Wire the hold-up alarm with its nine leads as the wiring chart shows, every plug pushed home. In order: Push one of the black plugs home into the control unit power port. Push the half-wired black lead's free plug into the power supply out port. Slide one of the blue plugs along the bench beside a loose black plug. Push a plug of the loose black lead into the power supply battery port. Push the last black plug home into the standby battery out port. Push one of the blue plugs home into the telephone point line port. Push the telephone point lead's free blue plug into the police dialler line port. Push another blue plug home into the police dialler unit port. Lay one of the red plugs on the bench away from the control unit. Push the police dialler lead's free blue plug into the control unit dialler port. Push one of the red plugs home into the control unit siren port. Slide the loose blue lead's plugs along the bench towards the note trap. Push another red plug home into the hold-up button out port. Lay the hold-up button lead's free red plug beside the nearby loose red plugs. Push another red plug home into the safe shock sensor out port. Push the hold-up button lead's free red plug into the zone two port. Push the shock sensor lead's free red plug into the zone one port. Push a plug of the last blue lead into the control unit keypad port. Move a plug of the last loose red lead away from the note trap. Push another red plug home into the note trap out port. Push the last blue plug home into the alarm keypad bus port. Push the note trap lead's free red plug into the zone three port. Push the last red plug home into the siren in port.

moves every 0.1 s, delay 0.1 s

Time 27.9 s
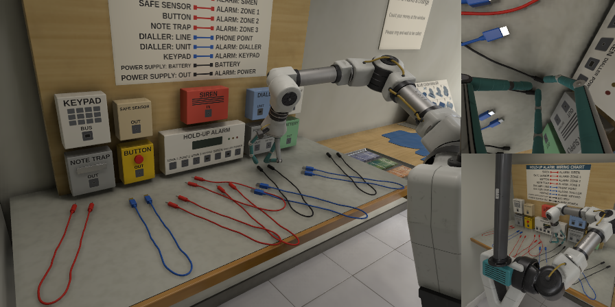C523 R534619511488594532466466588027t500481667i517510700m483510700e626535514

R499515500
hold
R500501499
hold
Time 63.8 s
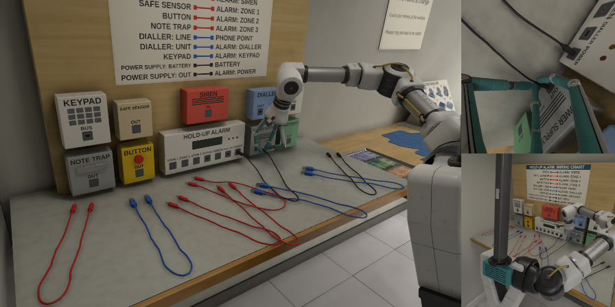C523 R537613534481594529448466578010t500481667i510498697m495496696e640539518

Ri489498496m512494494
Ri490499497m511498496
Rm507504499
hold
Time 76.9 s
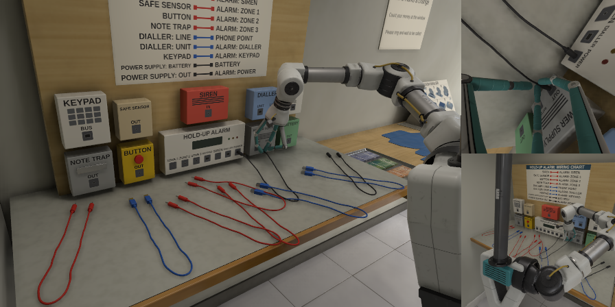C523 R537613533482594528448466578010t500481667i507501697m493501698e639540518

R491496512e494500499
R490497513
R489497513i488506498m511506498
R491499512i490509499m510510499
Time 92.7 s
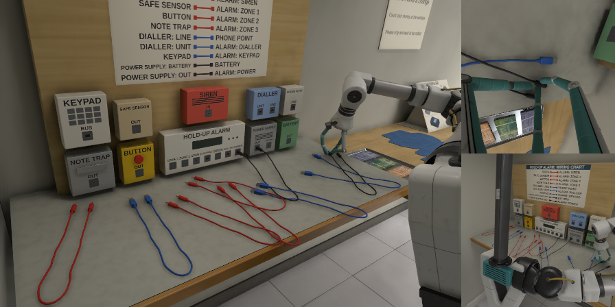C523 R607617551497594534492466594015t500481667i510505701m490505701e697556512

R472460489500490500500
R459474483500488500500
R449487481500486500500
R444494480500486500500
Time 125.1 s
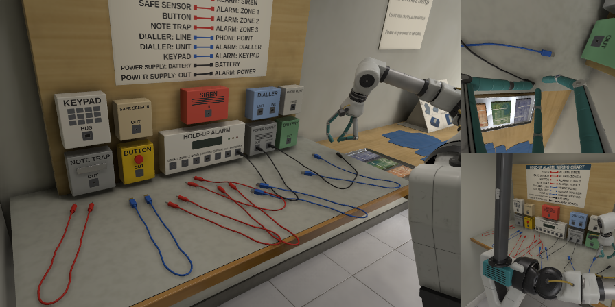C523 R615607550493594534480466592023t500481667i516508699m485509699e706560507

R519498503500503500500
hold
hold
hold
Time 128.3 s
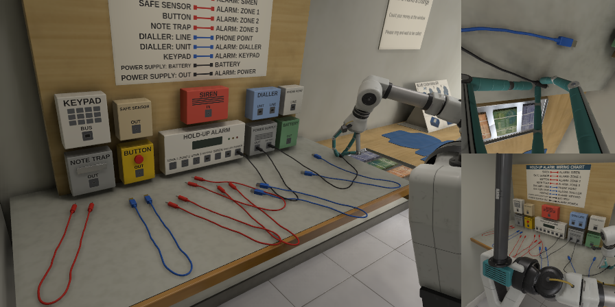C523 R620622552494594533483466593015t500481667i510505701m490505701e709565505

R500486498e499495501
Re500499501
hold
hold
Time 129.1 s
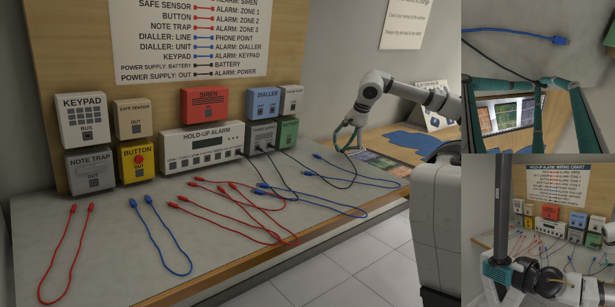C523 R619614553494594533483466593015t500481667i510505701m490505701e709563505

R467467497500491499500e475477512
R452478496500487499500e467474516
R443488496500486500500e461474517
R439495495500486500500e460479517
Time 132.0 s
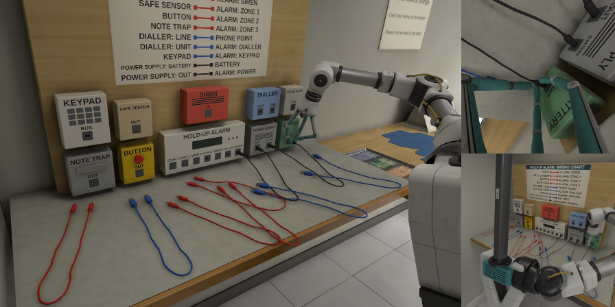C523 R571612559483595526447469579014t500481667i510502700m490502700e670548520

R497498504
R497498503
hold
R498499502
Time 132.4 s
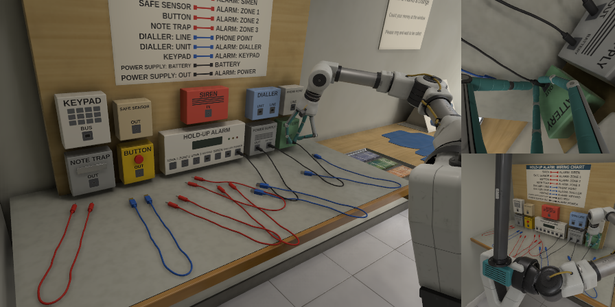C523 R570612560483595526447469579013t500481667i510500700m490500700e669548520

hold
hold
hold
R501500498
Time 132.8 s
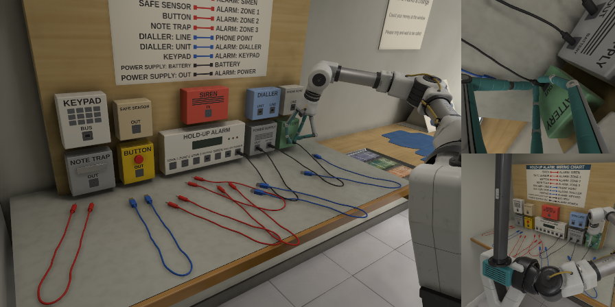C523 R570612561483595526447469579013t500481667i510499700m490499700e669548520

R503500495
R503500495
hold
hold
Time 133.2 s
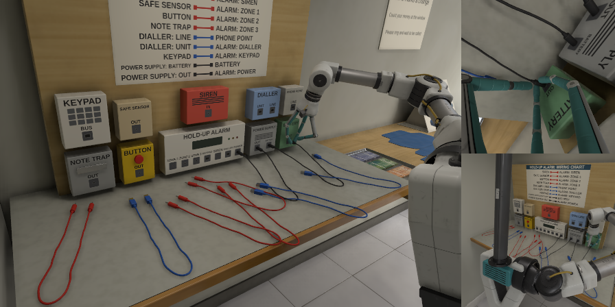C523 R571612560483595527447469579014t500481667i511502701m491502700e670549520

hold
Ri506503500m494504500
Ri505503499m495503499
hold
Ri505503500m495503500
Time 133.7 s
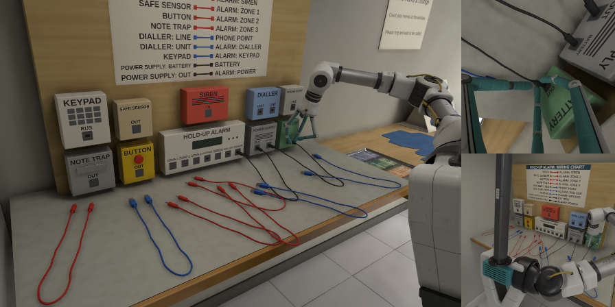C523 R571612560483595527447468579020t500481667i514505700m486505700e670549520

Ri502503500m498502500
Ri500503500m499502500
Rm501501500
hold
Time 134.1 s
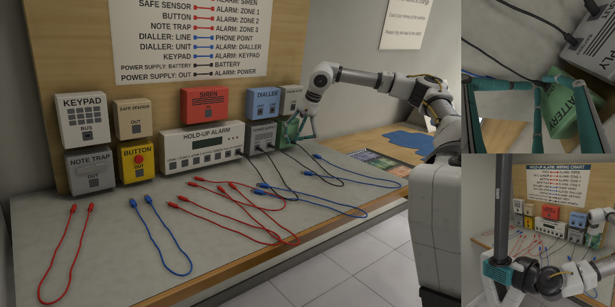C523 R571612560483595527447469579024t500481667i516509700m484508700e670549520

Ri499500500
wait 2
R504501492501500501500
R508503486502500502500
R508503486
hold
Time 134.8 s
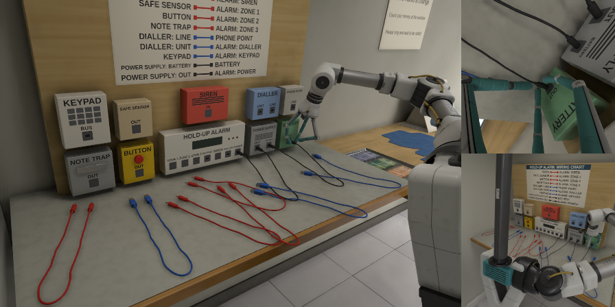C523 R572613557482594528448467578023t500481667i516509700m484508700e674550519

R502499496501500500500
R500499498e500499500
Re501497500
hold
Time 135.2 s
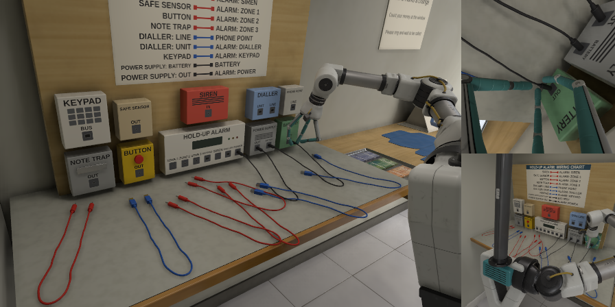C523 R573614556482594529448466578023t500481667i516509700m484508700e674549519

hold
hold
hold
Ri489494497m511495497
hold
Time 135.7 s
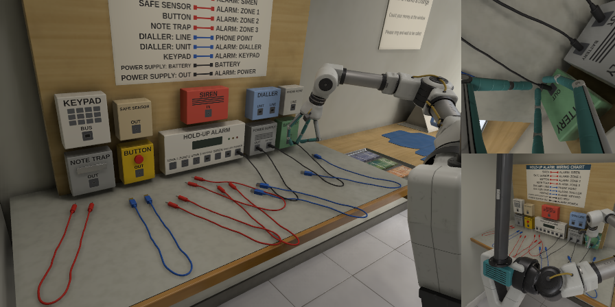C523 R573614556482594529448466578023t500481667i515508700m485508700e674549519

Ri490495497m510495497
Ri490495497m509495498
Ri489496497m510496498
Ri488496496m511496497
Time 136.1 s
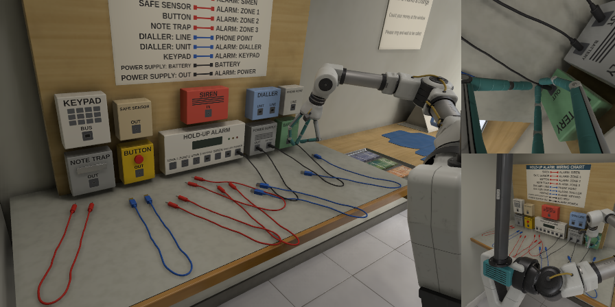C523 R573614556482594529448466578011t500481667i508503698m492503698e674549519

Ri487497495m513496495
Ri485497495m514497495
Ri485498495m515498495
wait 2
R499497500
R497495502
R495494505
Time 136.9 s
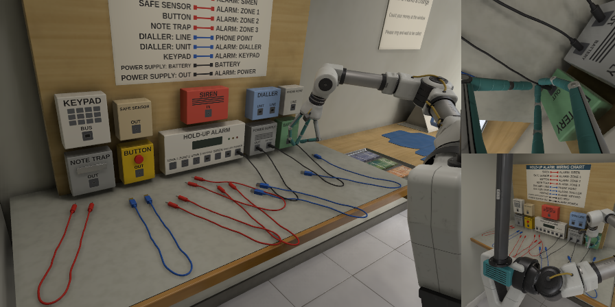C523 R573613556482594529448466578010t500481667i507502698m493503698e674548519

R493494508
R492495510
R491496511
R490497512i489505498m511505498
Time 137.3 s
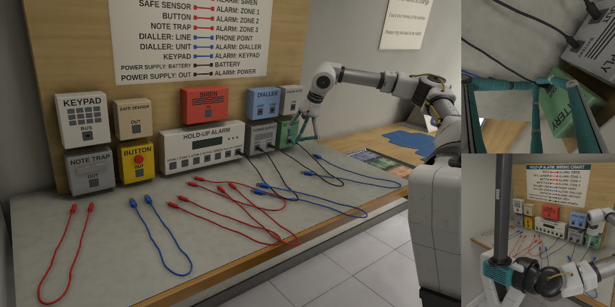C523 R571612558482594528447467578012t500481667i507494697m493495697e672548519

R489498511i491509499m510508499
R490500511i492512500m508512500
R491501510i488509498m512509498
R494501510
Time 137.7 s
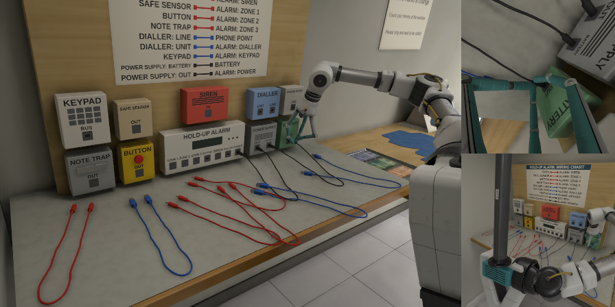C523 R569612560483595528447467578017t500481667i507490695m492490695e669548520

R497499509
R497497507
R496496506
R495496505
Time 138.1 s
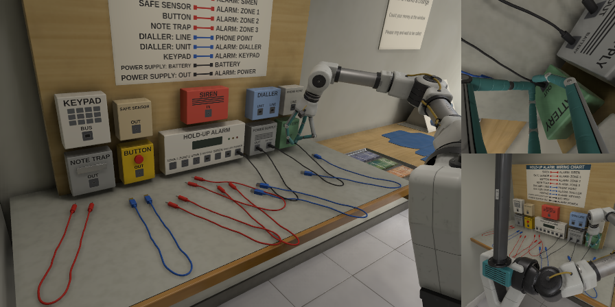C523 R569612561483595528447467578019t500481667i507487695m493487695e669548520

R495497503
R500498497
R505498491
R506498491
hold
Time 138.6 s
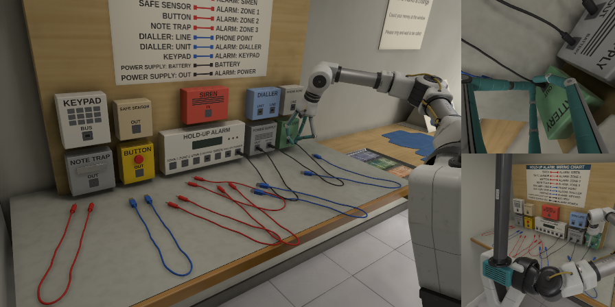C523 R570613560482594528447467578014t500481667i507493696m493493696e671549520

hold
hold
hold
R503498495
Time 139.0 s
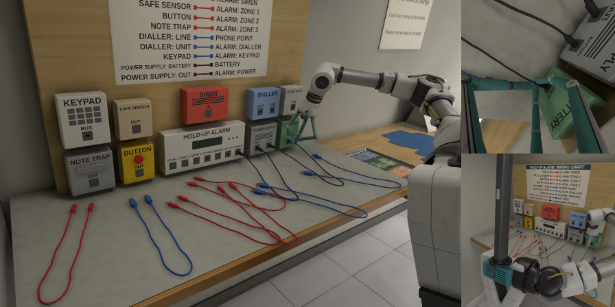C523 R571613559482594528447466578011t500481667i507497697m492497697e672549520

R506499490
R507499490
R506499491m511500496
Ri489498496m510498496
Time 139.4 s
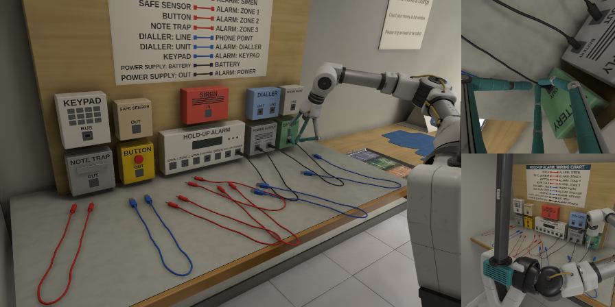C523 R572613557482594529448466578009t500481667i506503698m494503698e674549519

Ri490499497m509499497
Ri490500497m509500497
Ri491500497m509501497
Ri491500497
hold
Ri505503499m495503499
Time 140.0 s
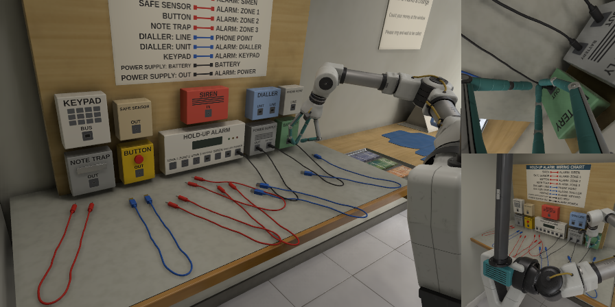C523 R573613556482594529448466578010t500481667i506505698m494505698e674549519

hold
Ri506502498m494502498
Ri509504501m491504501
Ri507503502m493503502
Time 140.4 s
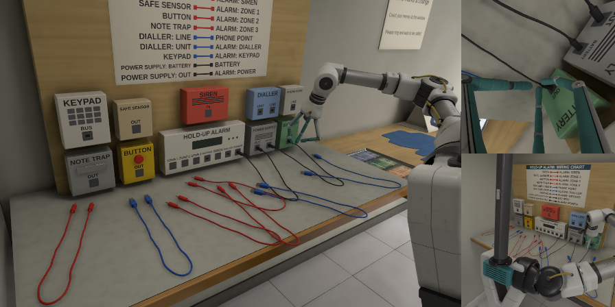C523 R573613556482594529448466578020t500481667i513508697m488508697e674549519

hold
hold
Rm500499501
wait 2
R506487495
R515478490
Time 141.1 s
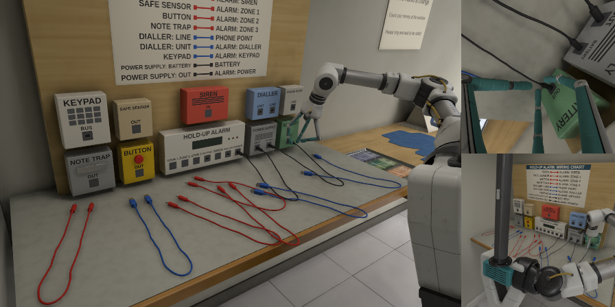C523 R573612556482594529448466578027t500481667i517511699m483510700e675549519

R533476484500501500500e532500491
R548482480e545505487
R553491479500502500500
R550497481
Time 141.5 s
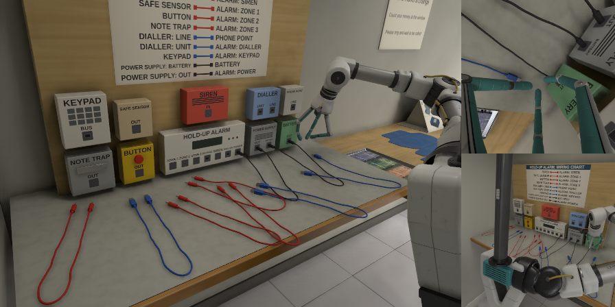C523 R586606551482594529449465579027t500481667i517511699m483510700e687550515

R541500484
R532500488
R521500492
hold
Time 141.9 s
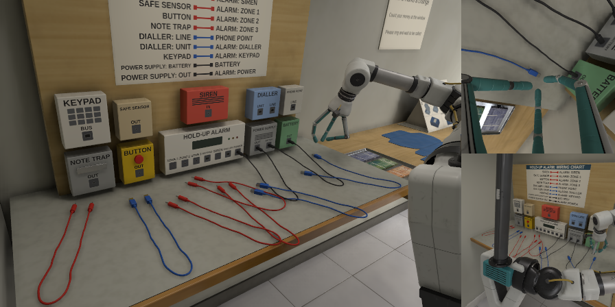C523 R597607546482594529449465579027t500481667i517511699m483510700e697555511

hold
R500498498
hold
hold
R497511498500501500500
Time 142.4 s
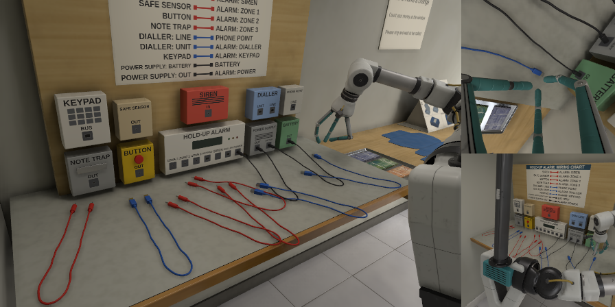C523 R598607546482594529449466579027t500481667i517511699m483510700e698555511

R494525497500502500500
R493536498
R493538499500502500500
R496532500
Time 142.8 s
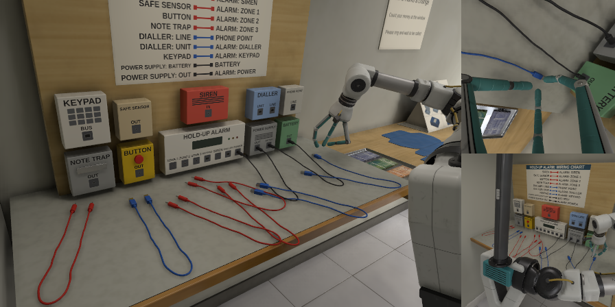C523 R596614546483594529450466580027t500481667i517511699m483510700e697557512

R498523500
R499513499
R500505499
hold
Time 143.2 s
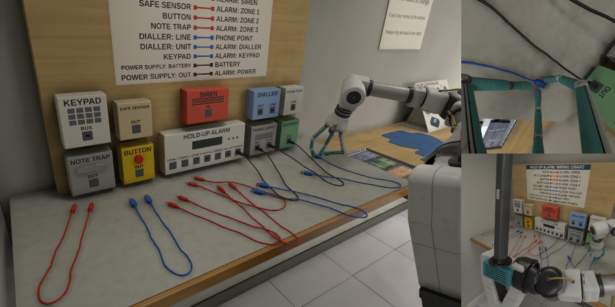C523 R596622546483594529451466580027t500481667i517511699m483510700e697559512

hold
hold
Ri496497501m506497500
hold
Ri495497501m506497500
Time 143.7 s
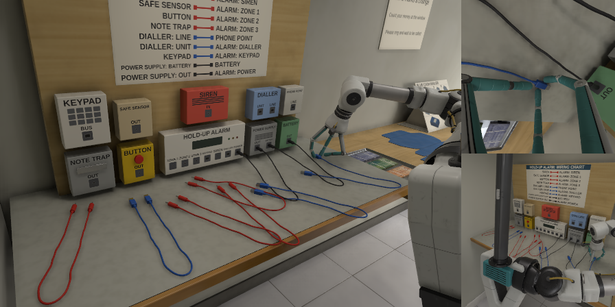C523 R596622546483594529451466580023t500481667i516509700m486508700e697559512

Ri493496500m505497500
Rm506496500
Ri492496499m507496499
Ri490495497m509496498
Ri488495496m511496496
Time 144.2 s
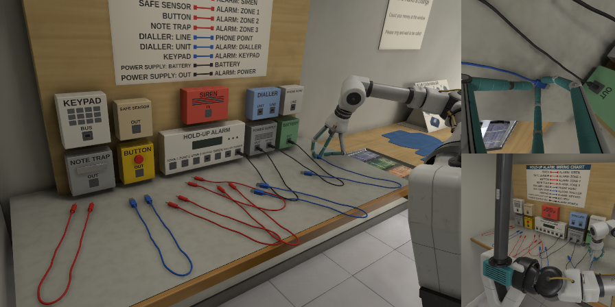C523 R596622546483594530451466580017t500481667i513506701m489505701e697559512

Ri487496496m513496496
Ri487497496m514498496
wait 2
R500488498e500496500
R499475498e498491498
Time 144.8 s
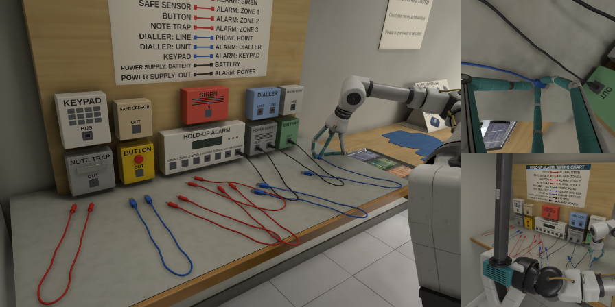C523 R596622546483594529451466580017t500481667i512505701m489504701e697559512

R497458499
R495448500500499500500
R488443502
R481442503500498500500
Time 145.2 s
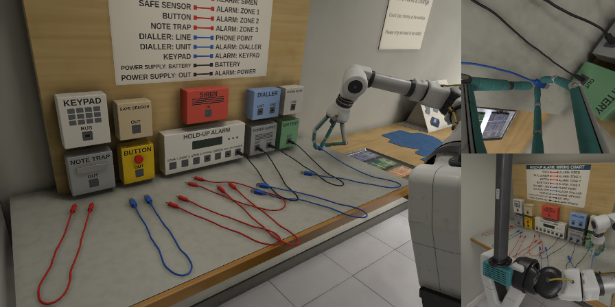C523 R594608547482594529451466580016t500481667i512505701m489504701e694553512

R474443503e471472505
R470444504
R469445503501498500500
R470449502
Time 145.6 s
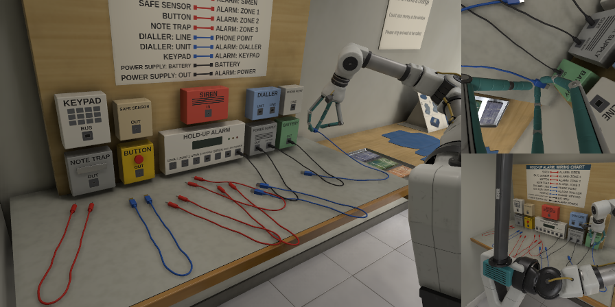C523 R586590549482594529449466579016t500481667i512505701m489504701e684544514

R472456503
R475464504500499500500
R479474508
R484485510
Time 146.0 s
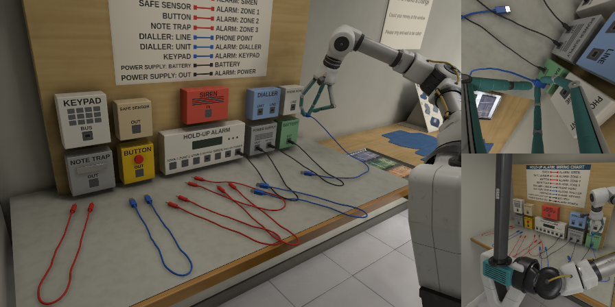C523 R577578551482594528448466579016t500481667i512505701m489504701e674537515

R490493509
hold
hold
hold
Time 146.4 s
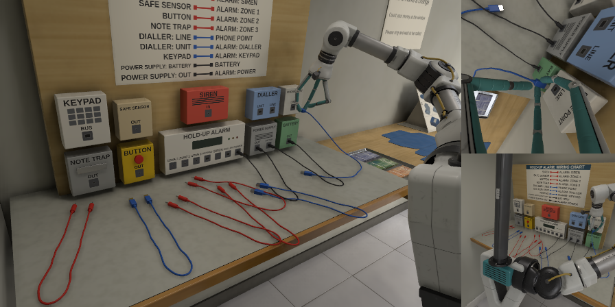C523 R575576553482594528448466579016t500481667i512505701m489504701e671536515

hold
hold
R495498505499499499500e491498501
R490497511497499498500e483495501
R489498513497499497500
